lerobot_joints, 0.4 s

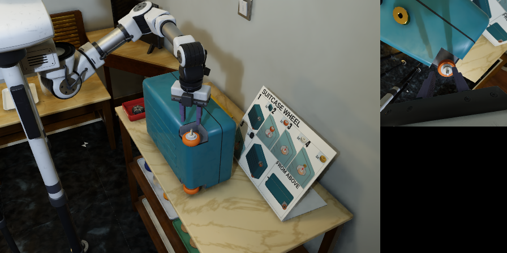R joints -14 112 81 108 67 91 -141, 565 -317 323, 0 0 -100, 71 -71 0, 40. Torso joints 665. Base. Camera 153 -1120 1006, 36 70 -62, 89 -45 0
{"j1.pos": -13.7, "j2.pos": 111.8, "j3.pos": 81.1, "j4.pos": 107.8, "j5.pos": 66.5, "j6.pos": 91.3, "j7.pos": -141.1, "grip.pos": 36, "t1.pos": 665.3, "forward.pos": 0.0, "left.pos": 0.0, "turn_left.pos": 0.0}

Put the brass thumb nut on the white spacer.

{"j1.pos": -23.5, "j2.pos": 110.3, "j3.pos": 78.6, "j4.pos": 112.0, "j5.pos": 67.0, "j6.pos": 92.3, "j7.pos": -136.1, "grip.pos": 36, "t1.pos": 666.4, "forward.pos": 0.0, "left.pos": 0.0, "turn_left.pos": 0.0}
